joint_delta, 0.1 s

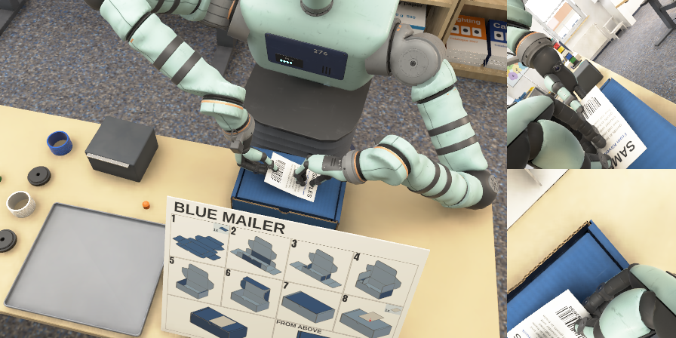R joints 144 56 -116 125 135 -42 169, 426 11 880, -9 86 -50, 5 -49 -87, 0, tips 13 34 104, 18 43 104, 4 43 105. L joints 50 50 -12 132 119 -93 13, 419 90 867, 3 -25 -97, -9 96 -25, 7, tips 13 -29 105, 18 -49 106, 3 -49 105. Torso joints 104. Base. Camera 953 142 1717, -52 -17 -84, -33 94 2

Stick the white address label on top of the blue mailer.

R503500502498505496501501t500509497i499494497m500496498 L500502503500504500500499t500500500i500500500m500500500 B500500500
